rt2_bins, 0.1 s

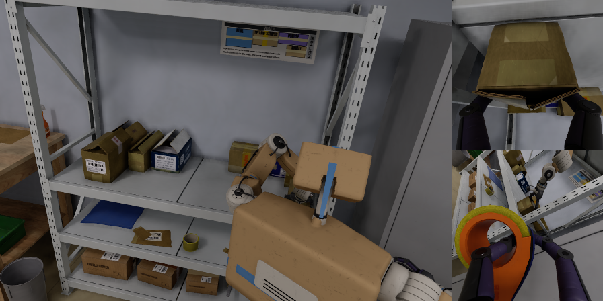R 405 -175 104, 26 96 -10, 51 -5 86, 20, tips 0 -22 145, 0 14 146. L 529 295 93, 62 33 -71, -47 88 -1, 97, tips 0 58 146, 0 -56 147. Base. Camera -742 -270 976, 70 57 -43, 66 -75 7

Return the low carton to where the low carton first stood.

0 128 128 128 128 128 128 245 128 128 128 128 128 128 124 138 128 129 129 126 88 128 128 128 128 128 128 128 128 128
